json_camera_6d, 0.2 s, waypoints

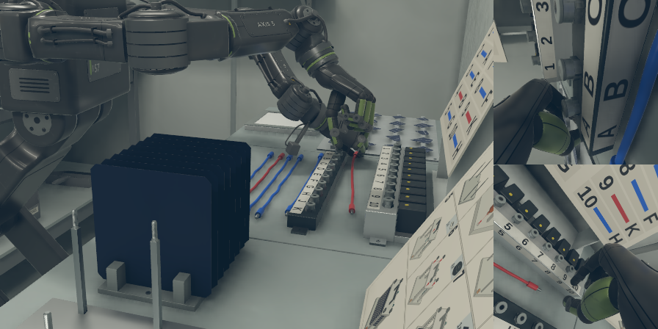R 182 -40 979, -9 99 6, 96 10 -27, 8, tips 15 30 124, 15 63 126, 6 44 75, -10 40 67, -22 39 60. L 267 -28 1344, 37 41 83, -87 -16 47, 0, tips 15 -37 124, 16 -56 126, 6 -44 67, -10 -40 59, -21 -40 53. Base. Camera 391, 2 -95 -31
{"right": {"position": [0.182, -0.040, 0.979], "rotation": [0.275, -0.031, 0.961, 0.957, 0.104, -0.271], "gripper": 0.008, "thumb": [0.015, 0.030, 0.124], "index": [0.015, 0.063, 0.126], "middle": [0.006, 0.044, 0.075], "ring": [-0.010, 0.040, 0.067], "little": [-0.022, 0.039, 0.060]}, "left": {"position": [0.267, -0.028, 1.344], "rotation": [-0.329, 0.896, -0.299, -0.870, -0.164, 0.466], "gripper": 0.000, "thumb": [0.015, -0.037, 0.124], "index": [0.016, -0.056, 0.126], "middle": [0.006, -0.044, 0.067], "ring": [-0.010, -0.040, 0.059], "little": [-0.021, -0.040, 0.053]}, "base": [0.000, 0.000, 0.000]}

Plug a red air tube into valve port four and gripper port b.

{"right": {"position": [0.187, -0.032, 0.987], "rotation": [0.280, -0.034, 0.959, 0.956, 0.105, -0.275], "gripper": 0.008, "thumb": [0.014, 0.030, 0.124], "index": [0.015, 0.063, 0.126], "middle": [0.006, 0.044, 0.075], "ring": [-0.010, 0.040, 0.067], "little": [-0.021, 0.039, 0.060]}, "left": {"position": [0.268, -0.042, 1.340], "rotation": [-0.332, 0.894, -0.300, -0.870, -0.168, 0.464], "gripper": 0.001, "thumb": [0.018, -0.057, 0.115], "index": [0.021, -0.033, 0.116], "middle": [0.006, -0.044, 0.065], "ring": [-0.010, -0.040, 0.058], "little": [-0.021, -0.041, 0.052]}, "base": [0.000, 0.000, 0.000]}
